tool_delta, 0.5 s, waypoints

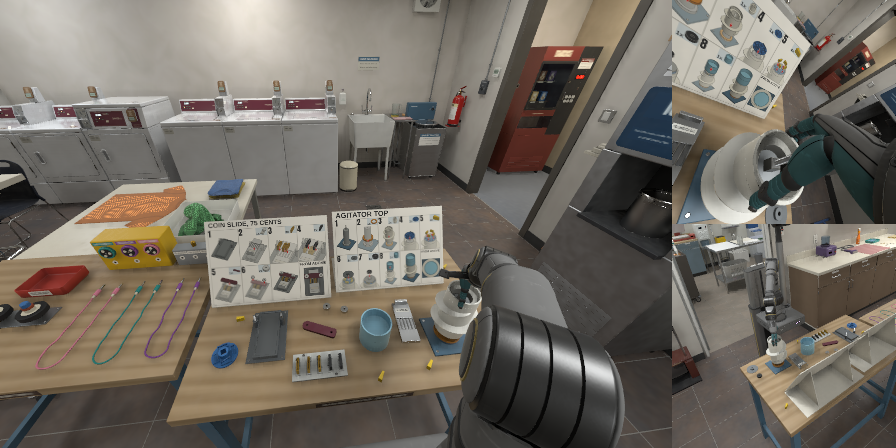R 344 518 440, 0 100 -2, 46 1 89, 78, tips 13 -9 104, 17 82 106, 3 83 106. Base. Camera 718, 0 56 83, 100 0 0

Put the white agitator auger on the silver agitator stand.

R499500521500500500485t499530503i500478501m501487500 B500500500
